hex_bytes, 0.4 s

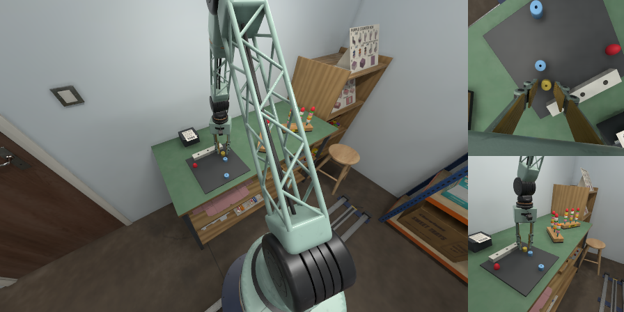R -75 731 756, 1 100 0, -99 1 10, 46. Camera 785, 0 72 69, 100 0 0

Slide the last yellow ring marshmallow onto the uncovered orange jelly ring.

806803835800800800BC9
